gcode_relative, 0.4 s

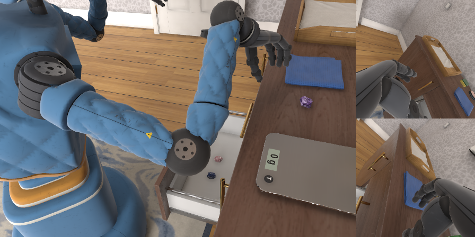R 686 -299 518, 21 -21 -95, 93 34 13, 57, tips 16 10 124, 27 84 124, 6 84 124, -16 84 121. L 552 189 607, 33 -88 -35, -84 -44 31, 96, tips 17 13 122, 29 -106 123, 6 -107 125, -18 -107 121. Camera 238 -830 950, 24 71 -66, 91 -40 -9

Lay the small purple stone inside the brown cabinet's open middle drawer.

T1 G91 G1 X38.4 Y-68.9 Z2.1 A-1.8 B2.9 C1.3 S57.1
T2 G91 G1 X0.1 Y-0.4 Z0.0
